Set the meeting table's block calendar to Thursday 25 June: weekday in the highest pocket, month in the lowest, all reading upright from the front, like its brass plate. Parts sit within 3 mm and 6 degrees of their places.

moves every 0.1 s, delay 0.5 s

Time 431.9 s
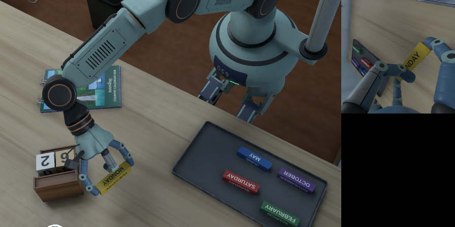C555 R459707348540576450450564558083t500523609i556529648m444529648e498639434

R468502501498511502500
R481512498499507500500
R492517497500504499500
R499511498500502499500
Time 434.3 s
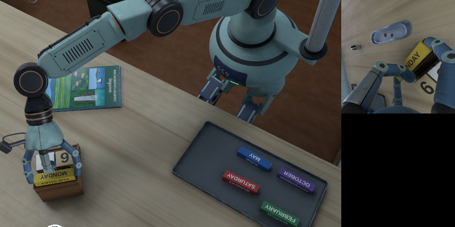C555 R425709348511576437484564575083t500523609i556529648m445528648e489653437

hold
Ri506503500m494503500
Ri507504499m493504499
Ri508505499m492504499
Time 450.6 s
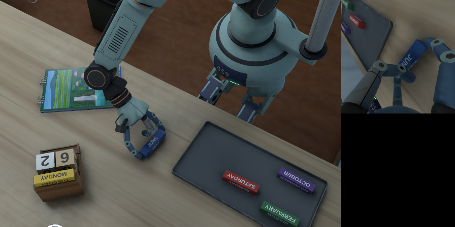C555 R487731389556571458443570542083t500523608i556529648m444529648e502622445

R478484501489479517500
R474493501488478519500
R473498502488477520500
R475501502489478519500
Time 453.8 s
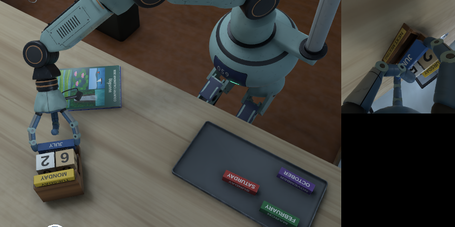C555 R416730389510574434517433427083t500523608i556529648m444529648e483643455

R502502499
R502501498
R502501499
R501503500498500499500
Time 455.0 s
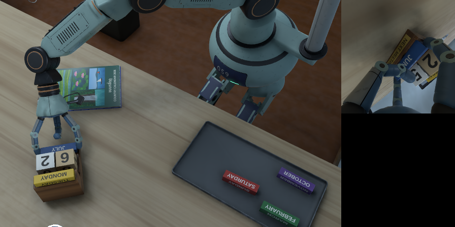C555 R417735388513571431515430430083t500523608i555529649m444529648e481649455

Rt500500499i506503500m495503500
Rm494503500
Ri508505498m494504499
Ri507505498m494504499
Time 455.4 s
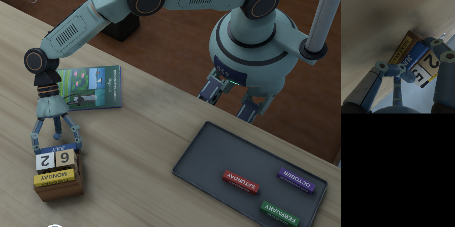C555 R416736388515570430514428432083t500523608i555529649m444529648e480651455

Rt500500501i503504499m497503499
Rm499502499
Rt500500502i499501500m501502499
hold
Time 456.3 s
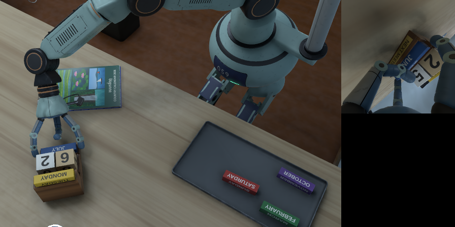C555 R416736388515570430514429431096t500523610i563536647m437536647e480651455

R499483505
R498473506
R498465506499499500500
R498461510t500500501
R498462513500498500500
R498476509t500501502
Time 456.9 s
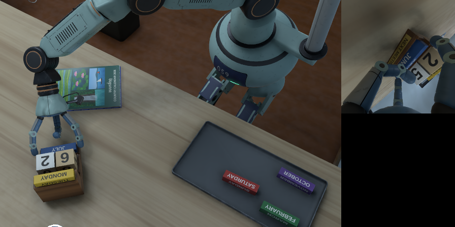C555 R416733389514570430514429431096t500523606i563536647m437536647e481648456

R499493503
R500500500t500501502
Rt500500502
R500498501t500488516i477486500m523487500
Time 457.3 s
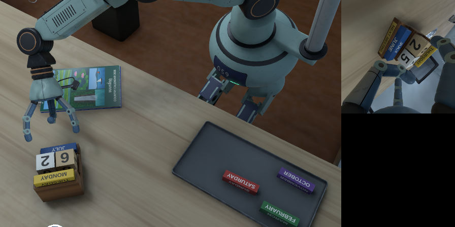C555 R415717394515570430515428432096t500523607i563537646m437536647e483640459

R498490508500501500500t500454535i487492501m513493500
R496482515500501499500t500422534i502501499m497501499
R496480515500501499500t500428522i522513499m478513499
R497484510501501500500t500442504
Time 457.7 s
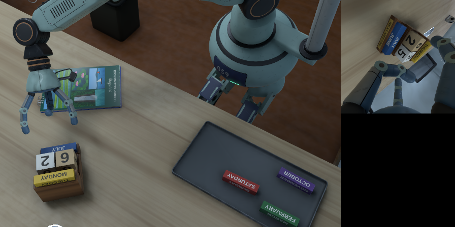C555 R415715394516570430515428432097t500524609i563537646m437536647e483639459

R499491505t500467498
R499497502500500500500t500481497i503502500
Rt500492498m499500500
hold
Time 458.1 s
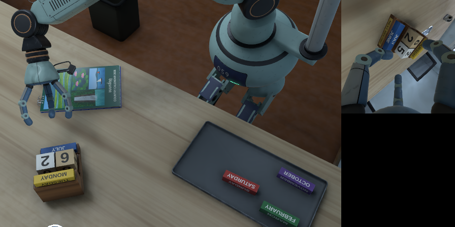C555 R414708399515569430514428432107t500453649i560534647m440534647e484636462

hold
hold
hold
hold
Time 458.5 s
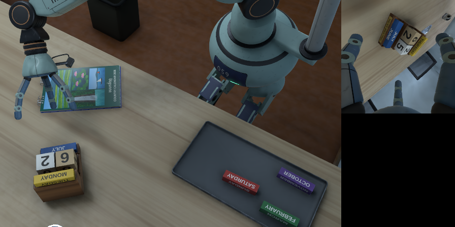C555 R413706401515570430513428431142t500418647i571541646m429541646e484635463

hold
hold
hold
hold
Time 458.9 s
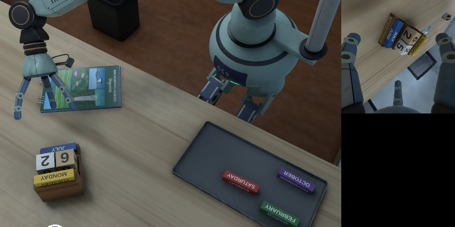C555 R413706401515570430514428431142t500418647i571541647m429541646e484635463

hold
hold
hold
hold
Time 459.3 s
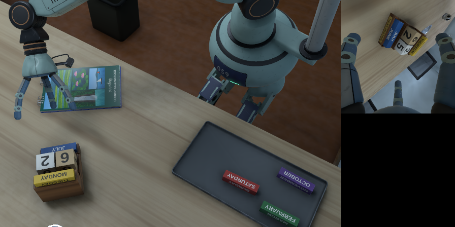C555 R413706401515570430514428431142t500418647i571541647m429541646e484635463

done
